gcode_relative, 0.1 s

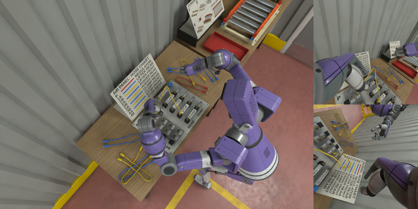R 531 -69 1251, 70 -19 -69, 26 97 0, 14, tips 15 26 124, 15 67 126, 7 44 74, -10 40 66. L 501 204 1251, -23 -64 -73, -94 34 0, 14, tips 15 -27 124, 15 -67 125, 7 -43 74, -10 -40 66. Base. Camera 172 616 2370, 28 -32 -90, -79 -62 -2

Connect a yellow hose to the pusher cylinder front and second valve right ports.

T1 G91 G1 X0.0 Y0.0 Z0.0 A0.0 B0.0 C0.0 S14.4
T2 G91 G1 X0.0 Y0.0 Z0.0 A0.0 B0.0 C0.0 S14.1
M100 (base) -3.1 -17.4 0.0
